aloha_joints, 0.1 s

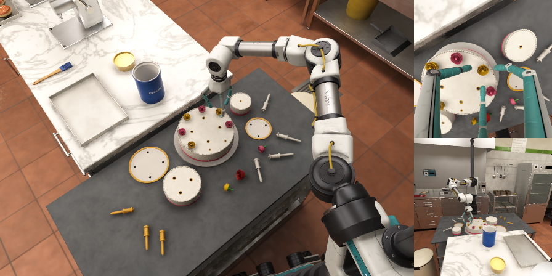R joints 73 118 -96 78 -78 71 -9, 149 -766 124, -1 0 -100, -83 55 1, 63, tips 0 -38 199, 33 19 199, -33 19 199. Torso joints 441. Base. Camera 398 23 1258, -12 -50 -86, -96 28 -3
[1.276, 2.053, -1.681, 1.363, -1.356, 1.237, -0.148, 0.36, 0.000, -0.038, 0.199, 0.033, 0.019, 0.199, -0.033, 0.019, 0.199, 0.441, 0.000, 0.000, 0.000]

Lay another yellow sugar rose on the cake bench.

[1.282, 2.055, -1.691, 1.362, -1.351, 1.223, -0.155, 0.36, 0.000, -0.038, 0.199, 0.033, 0.019, 0.199, -0.033, 0.019, 0.199, 0.441, 0.000, 0.000, 0.000]
